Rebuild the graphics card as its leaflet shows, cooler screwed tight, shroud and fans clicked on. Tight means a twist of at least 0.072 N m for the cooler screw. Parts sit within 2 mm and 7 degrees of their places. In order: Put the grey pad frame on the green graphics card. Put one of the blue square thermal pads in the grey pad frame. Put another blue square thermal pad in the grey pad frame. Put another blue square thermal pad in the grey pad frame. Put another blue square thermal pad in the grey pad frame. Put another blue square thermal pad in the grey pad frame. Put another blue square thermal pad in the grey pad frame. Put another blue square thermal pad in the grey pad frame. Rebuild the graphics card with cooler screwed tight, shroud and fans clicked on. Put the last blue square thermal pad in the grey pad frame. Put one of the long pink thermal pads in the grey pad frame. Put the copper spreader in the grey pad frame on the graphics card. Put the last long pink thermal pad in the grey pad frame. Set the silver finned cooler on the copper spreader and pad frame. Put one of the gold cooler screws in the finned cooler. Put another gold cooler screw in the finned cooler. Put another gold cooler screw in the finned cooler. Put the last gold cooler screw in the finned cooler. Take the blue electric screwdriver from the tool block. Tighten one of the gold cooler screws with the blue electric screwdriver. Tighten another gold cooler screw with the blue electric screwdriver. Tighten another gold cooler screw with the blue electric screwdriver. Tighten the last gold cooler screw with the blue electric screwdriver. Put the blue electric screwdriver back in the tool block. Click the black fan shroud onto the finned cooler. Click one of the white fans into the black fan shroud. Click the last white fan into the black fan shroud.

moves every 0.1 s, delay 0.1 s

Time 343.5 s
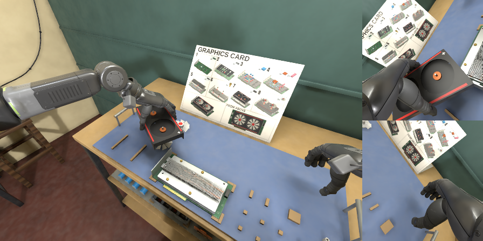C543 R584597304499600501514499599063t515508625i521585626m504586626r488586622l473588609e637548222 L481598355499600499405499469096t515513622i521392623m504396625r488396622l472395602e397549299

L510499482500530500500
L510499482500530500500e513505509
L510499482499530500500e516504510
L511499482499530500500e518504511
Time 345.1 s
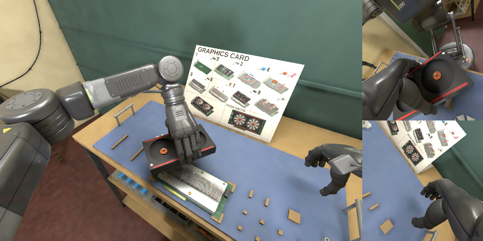C543 R584597304499600501514499599063t515508625i521585626m504586626r488586622l473588609e637548222 L497598327499600501473499596096t516511623i521392623m504396626r488396622l472395602e429553313

L510498481500530501500e527495504
L510498481500530500500e527487503
L510499481500530500500e528480502
L510499482500529500500e526480500
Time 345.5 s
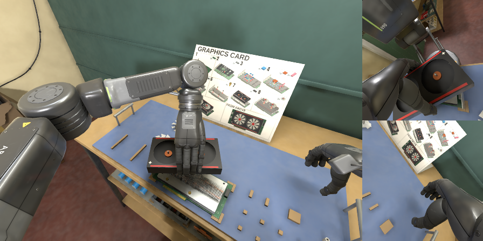C543 R584597304499600501514499599063t515508625i521585626m504586626r488586622l473588609e637548222 L501598319499600501519499598096t516512622i521392623m504396626r488397622l472395602e439549314

L509503483500530500500e526481499
L508507485500528500500e525488499
L505516490500522500500e520500500
L502521494500513500500e511508500
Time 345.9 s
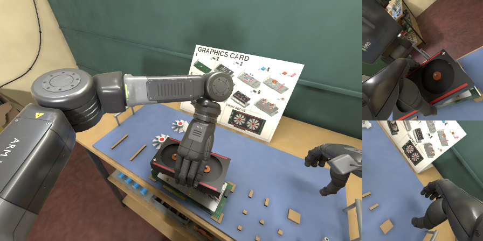C543 R584597304499600501514499599063t515508625i521585626m504586626r488586622l473588609e637548222 L504601314499600502549499587096t515512622i521393623m504397626r488397622l472395602e448544314

L499516498500506500500e507509501
hold
L499500499
hold
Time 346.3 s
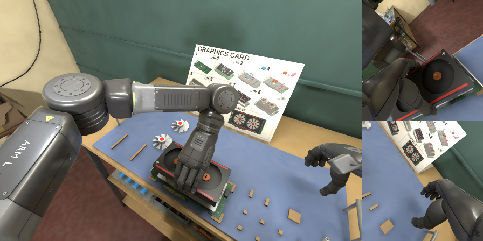C543 R584597304499600501514499599063t515508625i521585626m504586626r488586622l473588609e637548222 L504606314499600502554499584096t515512622i521393623m504397626r488397622l472395602e449546314

Lt497493502i501505502m500504500r500504501
L499501499
L499507499
L499509499
Lt501491502i499504501r500503501
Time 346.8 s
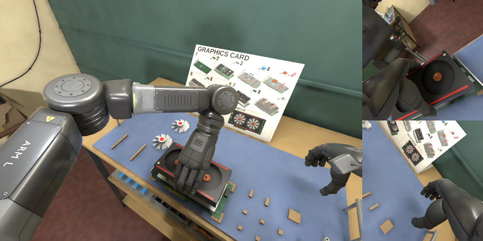C543 R584597304499600501514499599063t515508625i521585626m504586626r488586622l473588609e637548222 L504608314499600501554499584096t513514622i522393623m504397626r488397622l472395602e449548314

hold
hold
hold
L499499500500500501500
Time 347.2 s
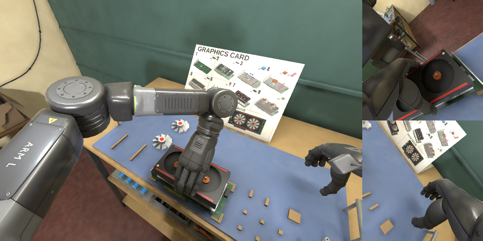C543 R584597304499600501514499599063t515508625i521585626m504586626r488586622l473588609e637548222 L504609314499600501554499584096t516511623i521391623m504396625r488396622l472395602e449548314

L499500500500499503500
L500501499
L500502499500499502500
L499503499t497494501i500506502m500506501r500504501
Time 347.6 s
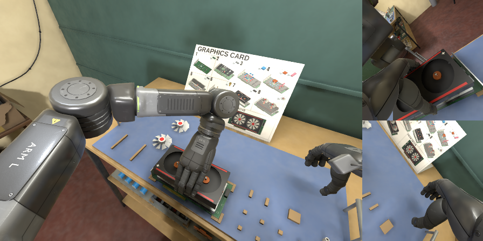C543 R584597304499600501514499599063t515508625i521585626m504586626r488586622l473588609e637548222 L504609314496600501553501585096t516511623i521391622m504396625r488396622l472395602e451549314

L498505500
L499505499
L499505499
L499504499
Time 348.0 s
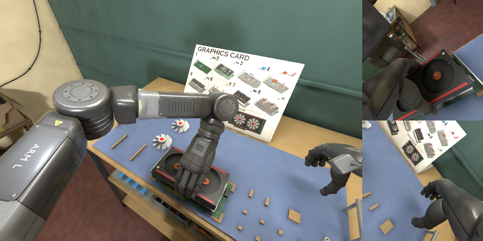C543 R584597304499600501514499599063t515508625i521585626m504586626r488586622l473588609e637548222 L504612314496600501553501585096t516512623i521392623m504395626r487396622l472395602e451550314

L499504499
L499504499
L499505499
L499506499
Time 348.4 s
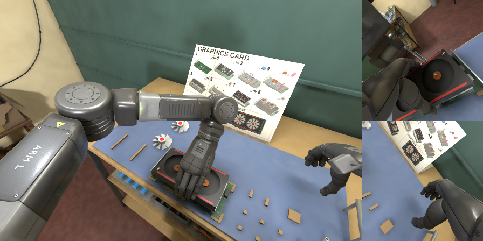C543 R584597304499600501514499599063t515508625i521585626m504586626r488586622l473588609e637548222 L504614314496600502553501585096t516512623i521391622m504395626r487395622l472395602e451551315

L499499499
L499498500
L499499500
hold
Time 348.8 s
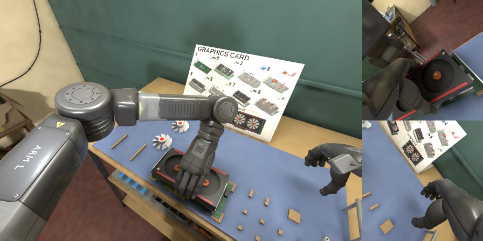C543 R584597304499600501514499599063t515508625i521585626m504586626r488586622l473588609e637548222 L504613314496600501553501585096t516511623i521391622m504395626r487395622l472395602e451551314

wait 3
L499500499
L499501499
L499502499
hold
hold
L499501499
L498499499
L498500499
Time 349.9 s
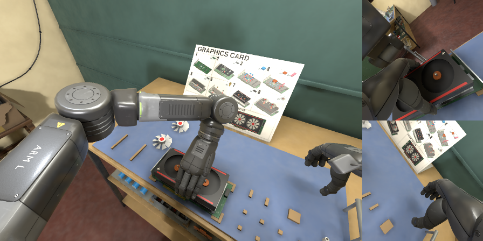C543 R584597304499600501514499599063t515508625i521585626m504586626r488586622l473588609e637548222 L504613314496600502553501585096t516511623i521391622m504395626r487395622l472395602e451551315

L499499500
hold
L500499500
L500498500
L501498499
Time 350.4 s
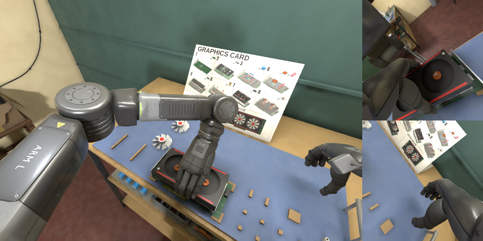C543 R584597304499600501514499599063t515508625i521585626m504586626r488586622l473588609e637548222 L504613314496600501553501585096t516511623i521391622m504395626r487395622l472395602e452551314

L500499498
L499501498
L498502499t496494501i500507503r501504501
L498503499
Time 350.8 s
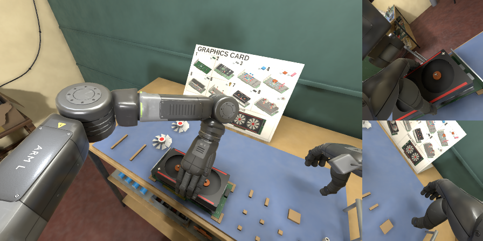C543 R584597304499600501514499599063t515508625i521585626m504586626r488586622l473588609e637548222 L505613314496600501553501585096t515510623i521393623m504397626r488397622l472395602e452552314

Lt501488504i500510504m500507500r500499500
Lt502487504
Lr499498499
L499502500499500500500i500511504m500505500r500499500
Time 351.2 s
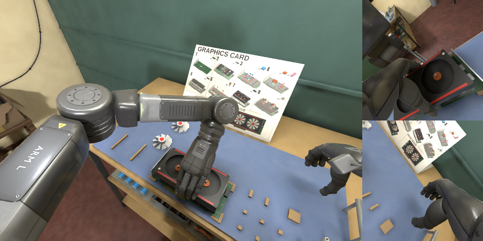C543 R584597304499600501514499599063t515508625i521585626m504586626r488586622l473588609e637548222 L504614314496600501553501585096t515516622i521391623m504397626r488396622l472395602e452552315

L499503500499500501500
L499504500
L499504499500500501500
L499504499500500501500
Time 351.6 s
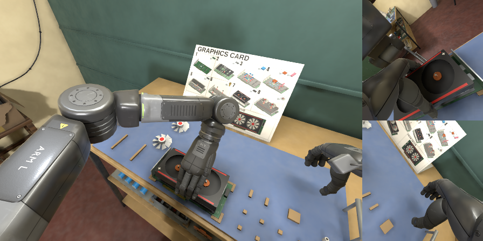C543 R584597305499600501514499599063t515508625i521585626m504586626r488586622l473588609e637548222 L504614314494600501553503585096t515517621i521390623m504397626r488395622l472395602e453552315

L499503500500499501500
L498502500
L498501499500500500500
L499500499t502480506i499511504m500505500
L500500501
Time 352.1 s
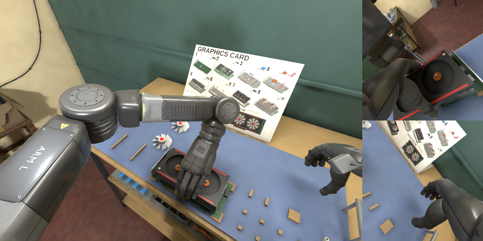C543 R584597304499600501514499599063t515508625i521585626m504586626r488586622l473588609e637548222 L504613314493600500552503585096t515517621i521391623m504397626r488395622l472395602e453552314

hold
L500500499
L500499498
hold
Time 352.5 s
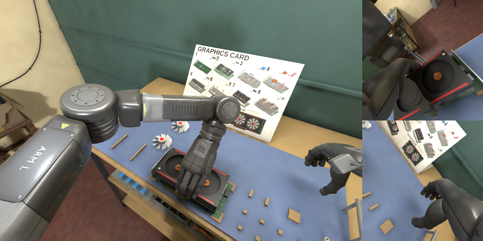C543 R584597304499600501514499599063t515508625i521585626m504586626r488586622l473588609e637548222 L505613314493600500553503585096t516515622i521390623m504396625r488395622l472395602e453552314

L499499497
L499498497
L498499497
L498501497t500482505i500509503
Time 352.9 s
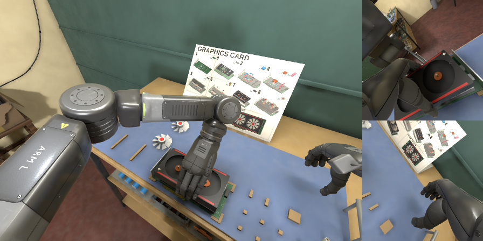C543 R584597304499600501514499599063t515508625i521585626m504586626r488586622l473588609e637548222 L505613313493600501553503585096t516515622i521392623m504397625r488395622l472395602e453552314

L499502498
L499502499t499484504i500506502
L499502499
L499503499
hold
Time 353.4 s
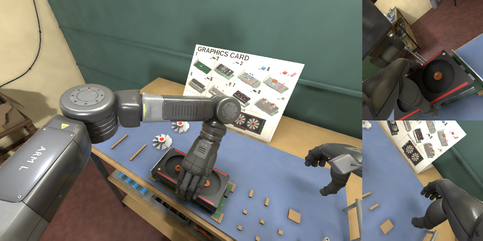C543 R584597304499600501514499599063t515508625i521585626m504586626r488586622l473588609e637548222 L505613314493600501553503585096t516514622i521392623m504397625r488395622l472395602e453552314

L499503499t499484504i499508503m500506500
L498501498
L496500498
hold
L497500499t499481505i500508503
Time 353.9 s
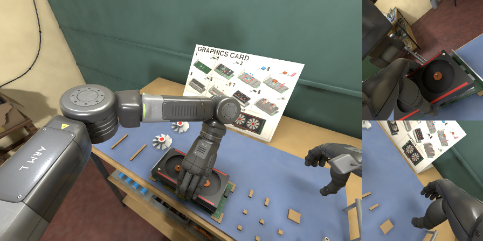C543 R584597304499600501514499599063t515508625i521585626m504586626r488586622l473588609e636548222 L504613313493600500552503585096t515515622i521392623m504397625r488395622l472395602e453552314

L498499499
L498500499
L499502499
Lt501485504i500506502m500505500r500499500
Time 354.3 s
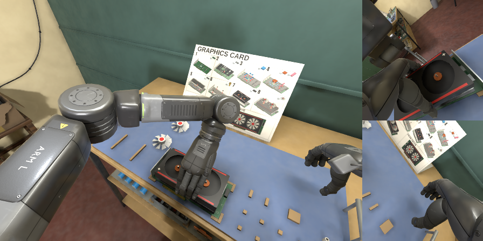C543 R584597304499600501514499599063t515508625i521585626m504586626r488586622l473588609e636548222 L504613314493600500552503585096t515516622i521392623m504397625r488395622l472395602e453552314

L498503499
hold
L497501501
L498500502
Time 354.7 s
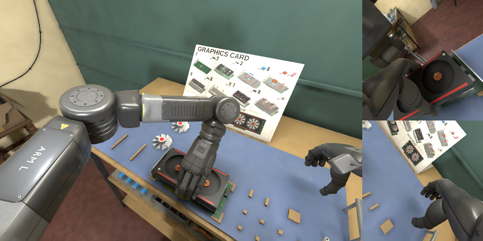C543 R584597304499600501514499599063t515508625i521585626m504586626r488586622l473588609e636548222 L504613314493600500552504585096t515514622i520391623m503397625r488394622l472395602e453553314

hold
L499499501
L499499502
L500499502
L501498501t500486504m501505501
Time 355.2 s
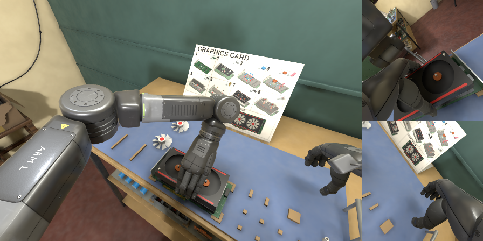C543 R584597304499600501514499599063t515508625i521585626m504586626r488586622l473588609e637548222 L504613314493600500552504585096t515514622i520391623m503397625r488394622l472395602e453552314

L501499500t501485504i501507503m501506501r500501500
L499501501t501484504i501508503
L497502500t500482504m500508501
L497502500
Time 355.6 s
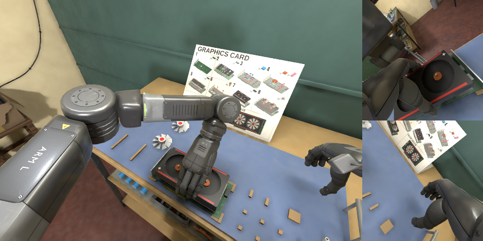C543 R584597304499600501514499599063t515508625i521585626m504586626r488586622l473588609e637548222 L505613314493600500552503585096t515513623i521391623m504396625r488394622l472395602e453553314

hold
L498503499
L499502499
L500501498t502483504i500509503
hold
L500500497
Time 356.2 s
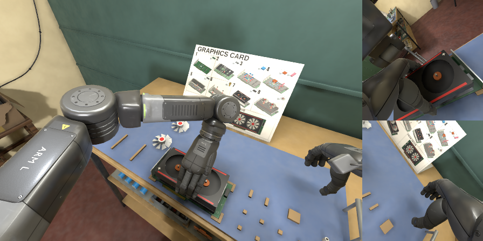C543 R584597304499600501514499599063t515508625i521585626m504586626r488586622l473588609e637548222 L505613314493600500552503585096t515513623i521391623m504396625r488394622l472395602e453553314

L500499496
L501500496
L500499497
L499498496t498483504
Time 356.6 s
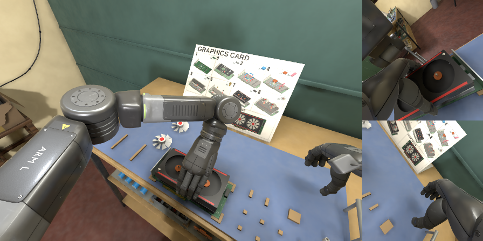C543 R584597304499600501514499599063t515508625i521585626m504586626r488586622l473588609e637548222 L505613313493600500553503585096t517513623i521392623m504396625r488394622l472395602e454553314

L498499496
L499501498
L500502499i499505502
L500502499
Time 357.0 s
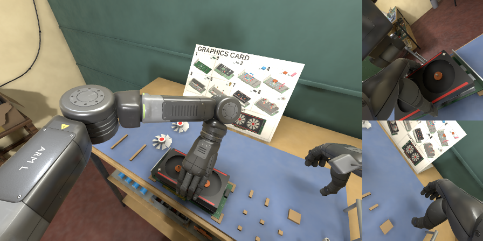C543 R584597304499600501514499599063t515508625i521585626m504586626r488586622l473588609e637548222 L505613313493600501552503585096t516514622i521392623m504396625r488395622l472395602e453553314

hold
L499503499
hold
L499501497
L498500496
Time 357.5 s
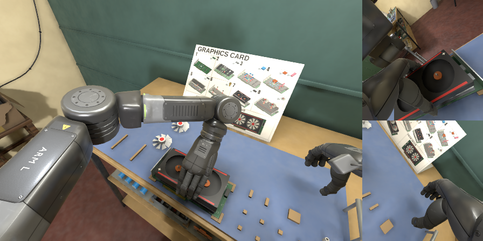C543 R584597304499600501514499599063t515508625i521585626m504586626r488586622l473588609e637548222 L505613314493600501552503585096t516514623i521391623m504396625r488395622l472395602e453553314

L497500496
L497499496500500500500
L498499497
L499500499
L499501499
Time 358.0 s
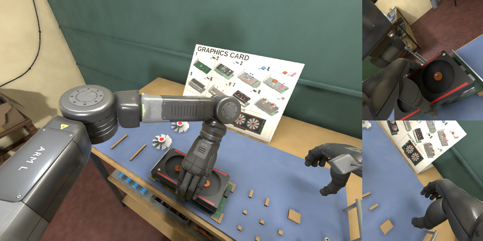C543 R584597304499600501514499599063t515508625i521585626m504586626r488586622l473588609e636548222 L505613313493600501552503585096t516515622i521392623m504397625r488395622l472395602e453553314

L499502499
L499502498
hold
L497501498
L495500497
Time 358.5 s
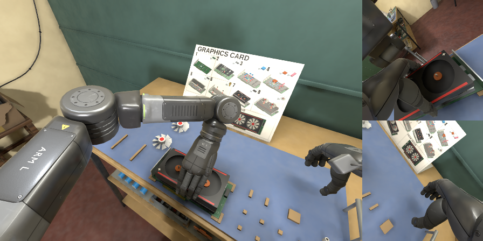C543 R584597304499600501514499599063t515508625i521585626m504586626r488586622l473588609e636548222 L505613314493600501552503585096t515515622i521392623m504397625r488395622l472395602e453553314

hold
L496499498
L498499499
L498500499
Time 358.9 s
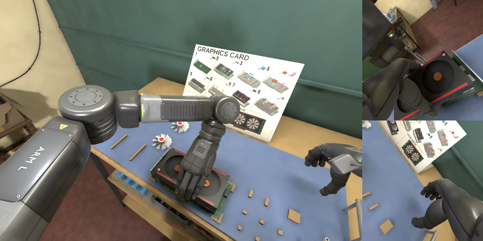C543 R583597304499600501514499599063t515508625i521585626m504586626r488586622l473588609e636548222 L504613313493600501552503585096t515515622i520392623m503397625r488395622l472395602e452553314

L498501499
L498502499
Li501506503
L498502499
L497501499
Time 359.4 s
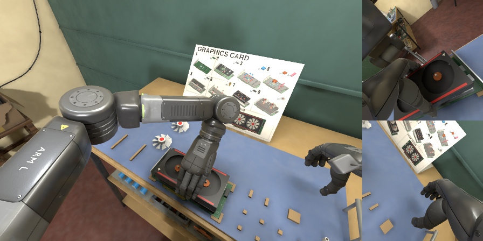C543 R584597304499600501514499599063t515508625i521585626m504586626r488586622l473588609e636548222 L504613314493600501552503585096t514515622i521392623m503397625r488395622l472395602e452553314

L496500500
L495500500
L496499500
L499499500
L499500500
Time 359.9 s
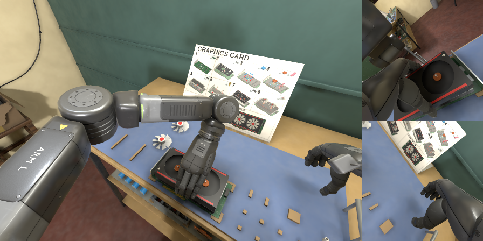C543 R584597304499600501514499599063t515508625i521585626m504586626r488586622l473588609e636548222 L504613314493600501552503585096t513515622i521392623m503397625r488395622l472395602e452553314

L499502499
Lt502481505
L499502499
L498502500
L498501501
hold
L499500501t503480505i500508503m500509501
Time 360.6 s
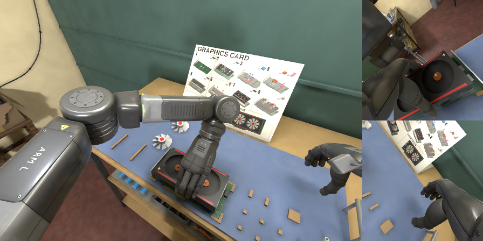C543 R584597304499600501514499599063t515508625i521585626m504586626r488586622l473588609e636548222 L504613314493600500552503585096t514514622i521391623m504396625r488394622l472395602e453553315

L499499501
L500500501
L500499501
L500498501
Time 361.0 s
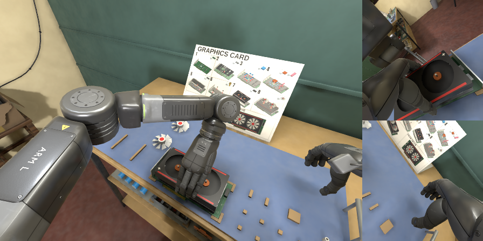C543 R584597304499600501514499599063t515508625i521585626m504586626r488586622l473588609e637548222 L505613315493600500553503585096t515512623i521391623m503395625r488394622l472395602e453553314

L500499500
L500501500
L499502500
hold
L499501500
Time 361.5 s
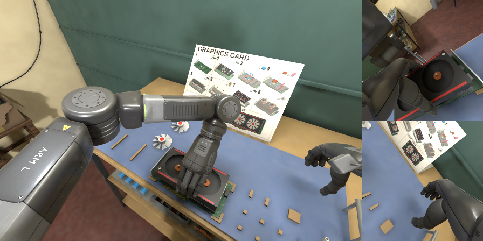C543 R584597304499600501514499599063t515508625i521585626m504586626r488586622l473588609e637548222 L505613315493600500553503585096t516513623i521390623m504395625r488394622l472395602e454554314

L500501500t500483504m501510501
L500500499
L501500499
hold
L501499498
L501499497
hold
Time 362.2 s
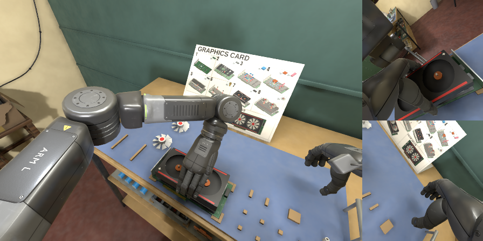C543 R584597304499600501514499599063t515508625i521585626m504586626r488586622l473588609e637548222 L505613314493600501553503585096t517513623i521391623m504395625r488394622l472395602e454554314

L501498497t498483504
L500499497
L499500497
L500502498
L500502499
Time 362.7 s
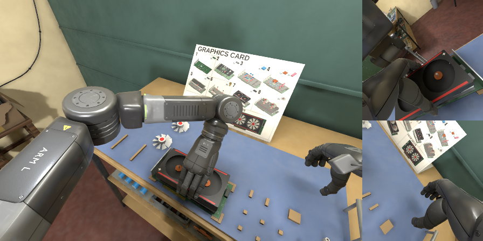C543 R584597304499600501514499599063t515508625i521585626m504586626r488586622l473588609e637548222 L505613314493600501552503585096t517514623i522391623m505396626r488394622l472395602e454554314

hold
L499502499t496482504
L499503499
hold
L499501499
L500500497
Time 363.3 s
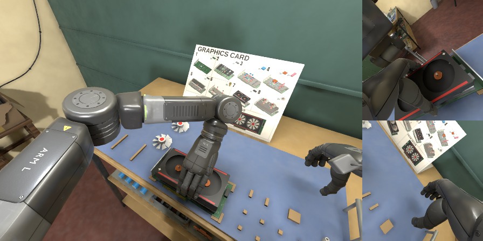C543 R584597304499600501514499599063t515508625i521585626m504586626r488586622l473588609e637548222 L505613314493600501552503585096t516513623i521391623m504396626r488394622l472395602e454554314

L500500496
L499500496
L499499496
L499499498
L500500499
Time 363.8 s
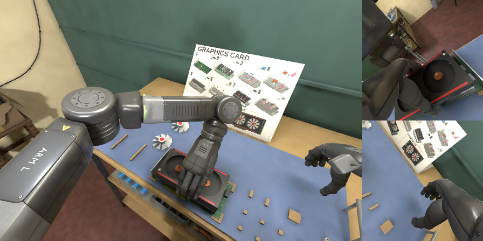C543 R584597304499600501514499599063t515508625i521585626m504586626r488586622l473588609e637548222 L505613313493600501552503585096t516513623i521392623m505396626r488395622l472395602e453554314

L499501499
L499502499
hold
L500502497
L499501496
L498500496
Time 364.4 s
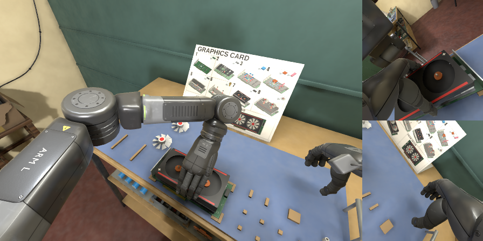C543 R584597304499600501514499599063t515508625i521585626m504586626r488586622l473588609e637548222 L505613313493600501552503585096t516514622i521392623m505397626r488395622l472395602e453554314

L499500497
L500501499
hold
L500502499
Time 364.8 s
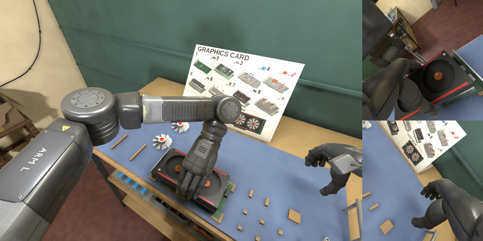C543 R584597304499600501514499599063t515508625i521585626m504586626r488586622l473588609e637548222 L505613313493600501552503585096t515514622i521392623m504397626r488395622l472395602e453554314

L500503499
L499502498
L498501497
L499500498
L499501499
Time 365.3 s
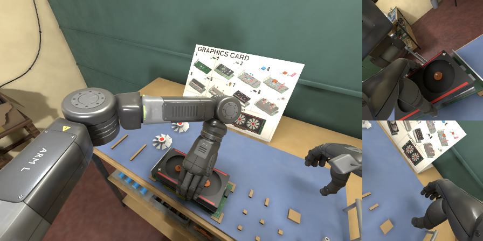C543 R584597304499600501514499599063t515508625i521585626m504586626r488586622l473588609e637548222 L505613313493600500552503585096t515514622i521392623m504397626r488395622l472395602e453554314

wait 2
L499502499
Lt499481504m500508500
L498501498
hold
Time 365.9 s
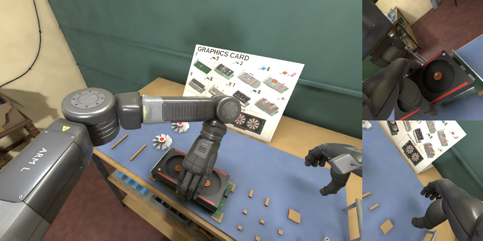C543 R584597304499600501514499599063t515508625i521585626m504586626r488586622l473588609e637548222 L505613313493600500552503585096t515513623i521392623m504397625r488395622l472395602e453554314

hold
hold
L499496499
L499493498e502491500
L499489498e502486500
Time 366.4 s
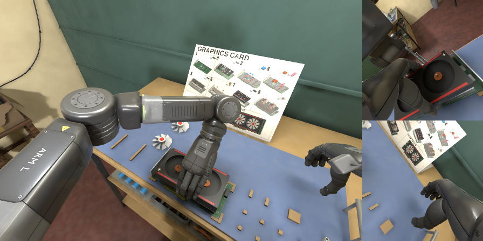C543 R584597304499600501514499599063t515508625i521585626m504586626r488586622l473588609e637548222 L505612313493600501552503585096t515513623i521392623m504397625r488395622l472395602e453553314

L499487498e503484500
L499490499
L499495500
Lt501483504
